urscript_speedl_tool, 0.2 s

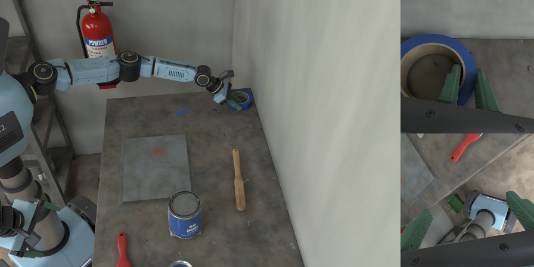R -412 914 537, 28 89 36, -26 43 -86, 110. L 151 1139 1269, 73 67 -12, -16 0 -99, 21. Camera 1158, -1 72 70, 100 1 0

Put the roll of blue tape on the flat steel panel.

speedl(in_tool([0.000, 0.000, 0.000, 0.00, 0.00, 0.00]), a=5) # right
rq_move(0) # right
speedl(in_tool([0.000, 0.002, 0.002, -0.01, 0.00, 0.00]), a=5) # left
rq_move(255) # left
